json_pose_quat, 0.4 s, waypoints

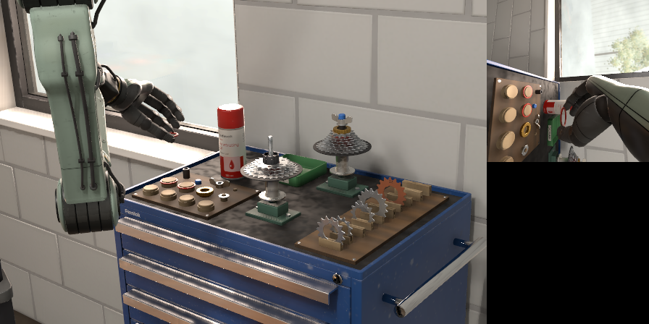R 400 463 155, 67 -24 -71, 44 89 11, 36, tips 19 29 148, 27 85 150, 5 82 150, -16 79 145. Base. Camera -190 -1109 656, 42 85 -33, 89 -45 -5
{"arm": {"position": [0.400, 0.463, 0.155], "rotation": [0.381, 0.230, 0.895, -0.034], "gripper": 0.036, "thumb": [0.019, 0.029, 0.148], "index": [0.027, 0.085, 0.150], "middle": [0.005, 0.082, 0.150], "ring": [-0.016, 0.079, 0.145]}, "base": [0.000, 0.000, 0.000]}

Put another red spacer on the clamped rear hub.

{"arm": {"position": [0.431, 0.414, 0.175], "rotation": [0.386, 0.235, 0.891, -0.041], "gripper": 0.021, "thumb": [0.021, 0.034, 0.148], "index": [0.027, 0.081, 0.149], "middle": [0.005, 0.083, 0.150]}}
